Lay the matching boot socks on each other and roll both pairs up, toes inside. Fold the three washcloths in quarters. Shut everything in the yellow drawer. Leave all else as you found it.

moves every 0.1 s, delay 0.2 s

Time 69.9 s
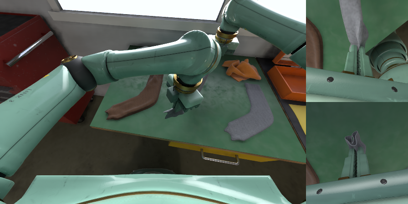C557 R568586359499600499598501481004e604535297 L522586301499600499540500408003e453548306 E500557

B486447500
B486446500
B486446500
B486445500
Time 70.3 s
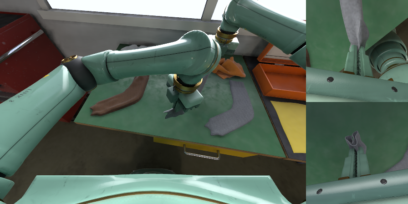C557 R568586359499600499598501481004e604535297 L522586300499600499540500408003e453548306 E500557

B486446500
B487448500
B487449500
B487452500
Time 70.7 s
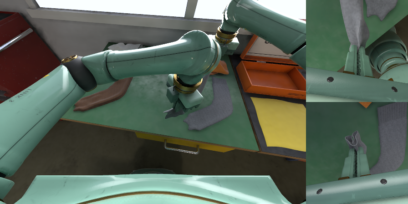C557 R568586359499600499598501481004e604535297 L522586301499600499540500408003e453548306 E500557

B488455500
B490459500
B491463500
R499500500 B491466500
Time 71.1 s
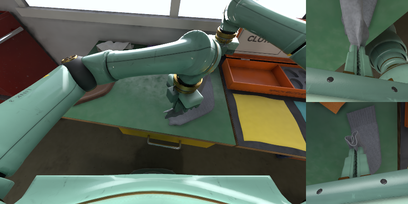C557 R568586359499600499598501481004e604535297 L522586301499600499540500408003e453548306 E500557

B492471500
B494477500
B496482500
B497487500
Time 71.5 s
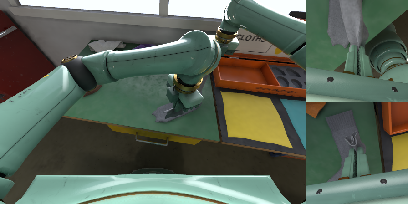C557 R568586359499600499598501481004e604535297 L522586301499600499540500408003e452548306 E500557

B498493500
hold
hold
hold
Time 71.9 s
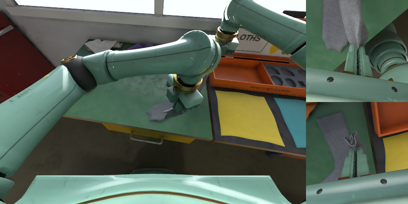C557 R568586359499600499598501481004e604535297 L522586301499600499540500408003e452548306 E500557

hold
hold
hold
hold
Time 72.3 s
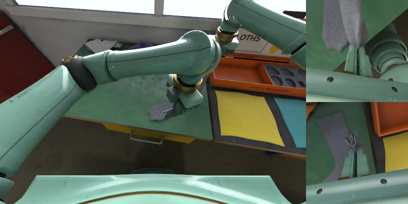C557 R568586359499600499598501481004e604535297 L522586301499600499540500408003e453548306 E500557

R501503498 L500503498
R502507498 L500507498
R500511499 L498511499500501499500
R497513502 L495513501
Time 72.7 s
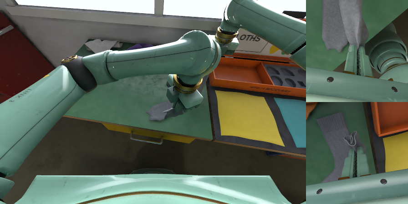C557 R568586359499600499598501481004e604536297 L522586300499600499540500408003e453549306 E500557

R493514505 L493513504
R490514507 L491514507
R489513508 L490513508
R489514508 L489513508e490515496
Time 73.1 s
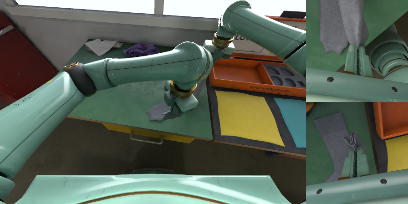C557 R567592360499600499598501481004e603538297 L521592301500600499539499408003e450553305 E500557

R490513508 L489513508e490515495
R490513508 L490513507e491514495
R490512508 L490513507
R491512508 L489513507
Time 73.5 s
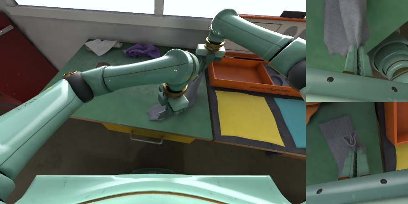C557 R562598364499600499598501481004e597542300 L516598304500600499539499408003e446560303 E500557

R491512507 L489513508
R490513507 L490514507
R490513507 L490514507
R490513507 L490514507
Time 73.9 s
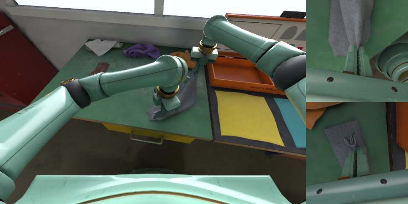C557 R558603367499600499598501481004e591544302 L512603308500600499539499408003e442565301 E500557

R491514507 L491514507
R492515506 L492514507e495514492
R494512505 L494512505e496512493
R496507503 L496508503e498508495
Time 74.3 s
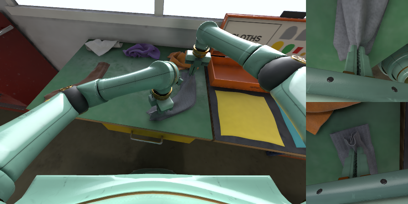C557 R554609370499600499598501481004e584547304 L508610311500600499539499408003e438570299 E500557

R498503501 L498503501
hold
L500500499
hold
